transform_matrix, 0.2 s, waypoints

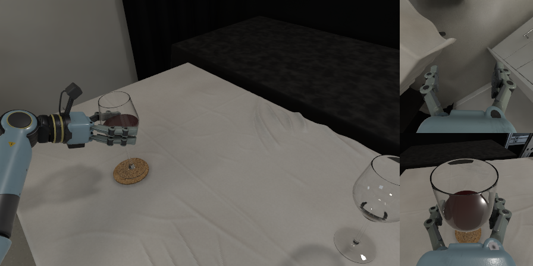R 387 -461 158, 58 -73 -35, -78 -62 0, 90. L 497 241 69, -2 0 -100, 0 100 0, 104. Camera -158 -711 569, 78 9 -62, 8 -100 -4
right matrix: 0.217 -0.783 0.583 0.387 -0.275 -0.622 -0.733 -0.461 0.936 -0.001 -0.351 0.158; gripper: 0.090
left matrix: -1.000 0.000 -0.024 0.497 0.000 1.000 0.000 0.241 0.024 0.000 -1.000 0.069; gripper: 0.104

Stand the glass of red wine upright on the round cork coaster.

right matrix: 0.217 -0.783 0.583 0.388 -0.275 -0.622 -0.733 -0.461 0.937 -0.001 -0.351 0.154; gripper: 0.075
left matrix: -1.000 0.000 -0.023 0.497 0.000 1.000 0.000 0.241 0.023 0.000 -1.000 0.070
